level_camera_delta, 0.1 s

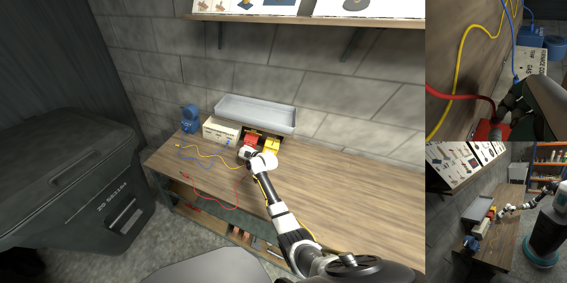R 207 631 571, 30 64 71, -92 0 39, 3, tips 17 34 106, 18 58 108, 6 45 62, -10 43 55, -22 42 51. Base. Camera 676, 1 68 73, 100 -1 0

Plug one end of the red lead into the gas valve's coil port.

R503504506500500500497t500507496i502491495m500500500r500500500l501499500 B500500500
